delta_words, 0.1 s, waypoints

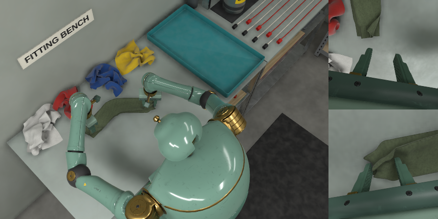R -69 1555 916, -8 100 0, -100 -8 -5, 46. L -332 1415 714, 0 100 0, 66 0 -75, 45. Base. Camera 2330, 1 87 49, 100 -1 0

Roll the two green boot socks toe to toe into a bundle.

R left 3 down 2 near 1 tipaway 0 close 6 L away 1 tipaway 0 open 1 B500500500
